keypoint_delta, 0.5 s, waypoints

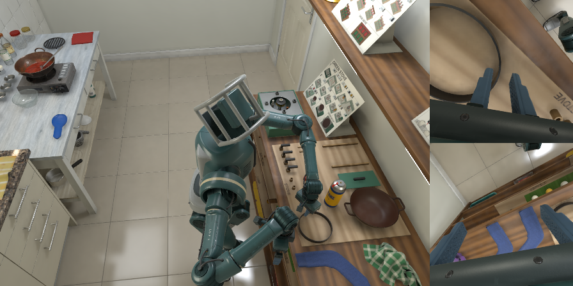R 209 1093 459, 0 100 0, 16 0 99, 110. L 406 1334 729, 0 100 0, -58 0 82, 26. Base. Camera 1390, -1 75 66, 100 1 0

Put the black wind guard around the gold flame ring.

R500500500 L503529499508501489494501510 B500500500
